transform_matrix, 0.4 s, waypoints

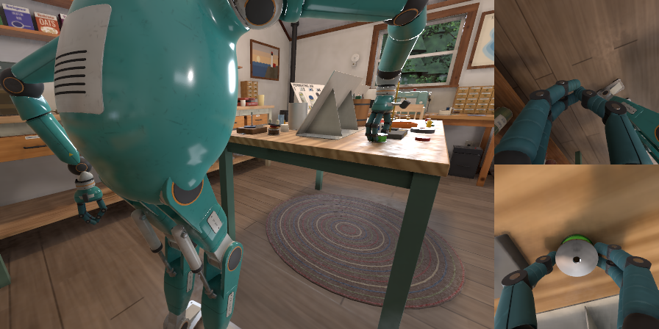R 510 -520 803, 1 0 -100, -87 49 -1, 52, tips 0 -35 146, 12 34 147, -12 34 147. L -79 449 479, 1 0 -100, 81 -59 1, 0, tips 0 4 145, 12 -3 146, -12 -3 146. Base. Camera -418 -471 936, 83 47 -29, 49 -87 -2
right matrix: -0.495 -0.869 0.006 0.510 -0.869 0.495 -0.003 -0.520 -0.001 -0.006 -1.000 0.803; gripper: 0.052; thumb: 0.000 -0.035 0.146; index: 0.012 0.034 0.147; middle: -0.012 0.034 0.147
left matrix: 0.591 0.807 0.011 -0.079 0.807 -0.591 -0.002 0.449 0.005 0.010 -1.000 0.479; gripper: 0.000; thumb: 0.000 0.004 0.145; index: 0.012 -0.003 0.146; middle: -0.012 -0.003 0.146
base: 0.000 0.000 0.000

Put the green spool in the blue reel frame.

right matrix: -0.495 -0.869 0.006 0.510 -0.869 0.495 -0.003 -0.520 -0.001 -0.006 -1.000 0.805; gripper: 0.032; thumb: 0.000 -0.031 0.146; index: 0.012 0.030 0.147; middle: -0.012 0.030 0.147
left thumb: 0.000 -0.002 0.142; index: 0.012 0.003 0.144; middle: -0.012 0.003 0.144
